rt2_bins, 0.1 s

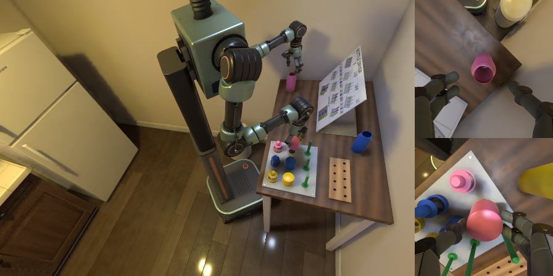R 303 -241 116, -1 2 -100, 95 30 -1, 43, tips 0 -30 145, 12 30 147, -12 30 146. L 573 199 172, 0 0 -100, -1 100 0, 73, tips 0 46 145, 12 -44 146, -12 -44 147. Base. Camera -116 -732 994, 3 64 -77, 92 -32 -23

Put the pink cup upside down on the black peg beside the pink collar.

0 128 128 126 128 128 128 198 128 128 128 128 128 128 128 128 128 128 128 128 128 128 128 107 128 128 128 128 128 128 128 128 128 128 128 128
